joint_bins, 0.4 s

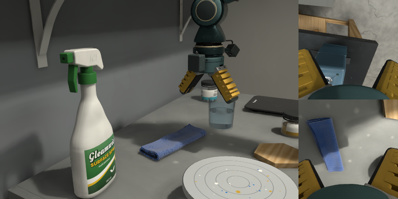R joints 51 1 -32 117 -3 42 -68, 110 -594 132, 0 0 -100, 22 98 0, 87. L joints -36 45 -4 86 -16 62 43, 527 -100 178, 0 0 -100, 0 100 0, 87. Torso joints 111. Camera 729 -357 319, -81 -52 -28, -54 84 -2

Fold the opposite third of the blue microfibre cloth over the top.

done
